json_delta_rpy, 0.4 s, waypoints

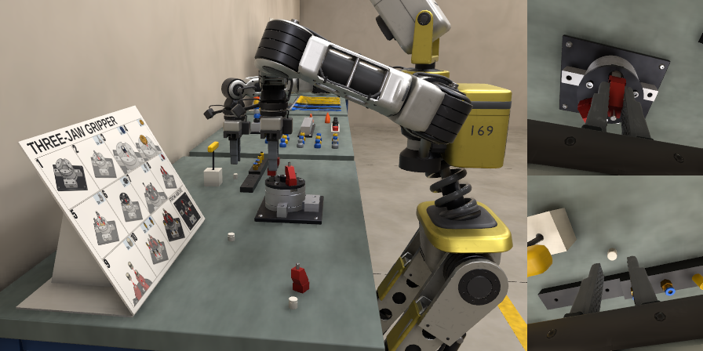R 520 -287 921, 0 0 -100, -1 -100 0, 30. L 374 -15 974, 0 0 -100, 0 -100 0, 15. Base. Camera 242 1135 1257, 13 -96 -26, -99 -13 0

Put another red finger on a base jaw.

{"left": {"position": {"x": 1.0, "y": 0.4, "z": -1.8}, "grip": 0.00}}
